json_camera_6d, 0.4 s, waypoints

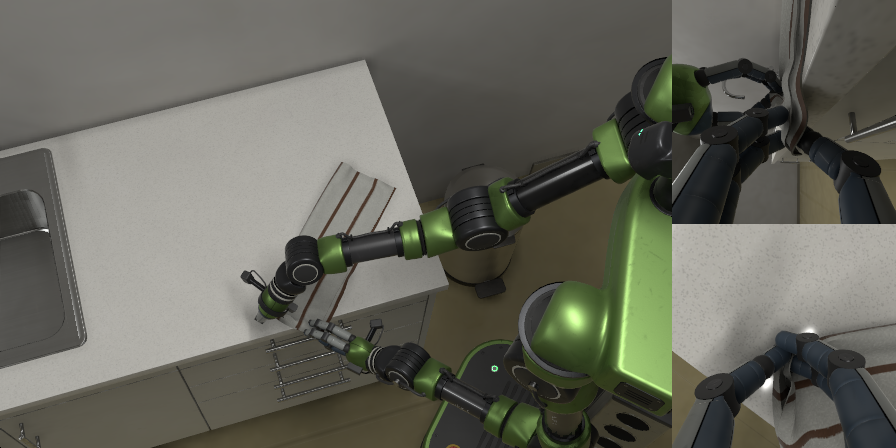R -150 174 2060, -24 20 95, 47 -83 29, 0, tips 0 -3 145, 12 2 147, -12 10 145. L -47 227 2049, -88 -41 24, 4 45 89, 0, tips 0 9 146, 12 -5 148, -12 -2 147. Camera 1951, -1 -43 -90
{"right": {"position": [-0.150, 0.174, 2.060], "rotation": [-0.847, -0.522, -0.105, 0.475, -0.830, 0.294], "gripper": 0.000, "thumb": [0.000, -0.003, 0.145], "index": [0.012, 0.002, 0.147], "middle": [-0.012, 0.010, 0.145]}, "left": {"position": [-0.047, 0.227, 2.049], "rotation": [0.473, -0.796, 0.378, 0.036, 0.446, 0.894], "gripper": 0.000, "thumb": [0.000, 0.009, 0.146], "index": [0.012, -0.005, 0.148], "middle": [-0.012, -0.002, 0.147]}}

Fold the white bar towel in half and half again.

{"right": {"position": [-0.145, 0.161, 2.052], "rotation": [-0.843, -0.528, -0.101, 0.476, -0.820, 0.319], "gripper": 0.000, "thumb": [0.000, 0.016, 0.133], "index": [0.012, -0.017, 0.137], "middle": [-0.012, -0.005, 0.139]}, "left": {"position": [-0.044, 0.214, 2.037], "rotation": [0.500, -0.690, 0.524, -0.027, 0.592, 0.805], "gripper": 0.000, "thumb": [0.000, -0.013, 0.134], "index": [0.012, 0.017, 0.138], "middle": [-0.012, 0.016, 0.137]}}
